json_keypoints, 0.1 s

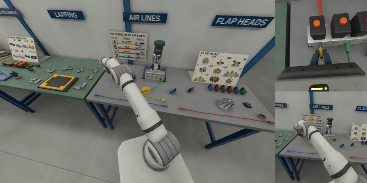R 853 176 60, 42 -21 -88, -43 -90 0, 16. Base. Head -15 48. Camera -1 130 665, 65 -17 -74, -25 -97 0
{"arm": {"points": [801.9, 200.9, 166.0, 860.7, 192.5, 60.2, 845.0, 159.6, 60.3]}, "base": [0.0, 0.0, 0.000], "head": [-0.257, 0.837]}

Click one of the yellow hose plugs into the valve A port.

{"arm": {"points": [808.5, 198.0, 165.6, 864.0, 182.5, 59.9, 855.2, 164.1, 59.9]}}
